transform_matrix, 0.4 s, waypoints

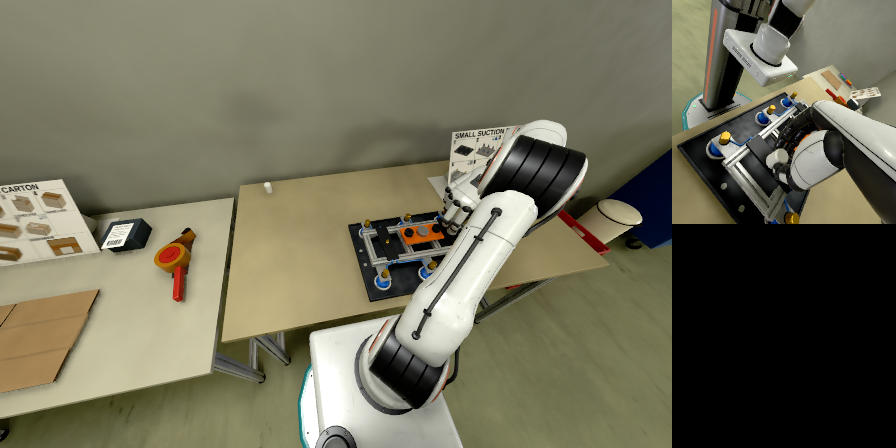R 415 -357 133, -1 0 -100, -32 95 0, 23, tips 19 45 176, 34 88 177, 9 90 178, -14 60 80, -31 59 73. Base. Camera 16 140 726, 62 -12 -78, -19 -98 0
matrix: -0.948 -0.319 -0.006 0.415 -0.319 0.948 0.001 -0.357 0.005 0.003 -1.000 0.133; gripper: 0.023; thumb: 0.019 0.045 0.176; index: 0.034 0.088 0.177; middle: 0.009 0.090 0.178; ring: -0.014 0.060 0.080; little: -0.031 0.059 0.073
base: 0.000 0.000 0.000

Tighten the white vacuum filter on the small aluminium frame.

matrix: -0.902 -0.432 -0.003 0.415 -0.432 0.902 -0.006 -0.356 0.005 -0.005 -1.000 0.134; gripper: 0.025; thumb: 0.019 0.044 0.176; index: 0.034 0.089 0.177; middle: 0.009 0.091 0.178; ring: -0.014 0.059 0.080; little: -0.031 0.059 0.074
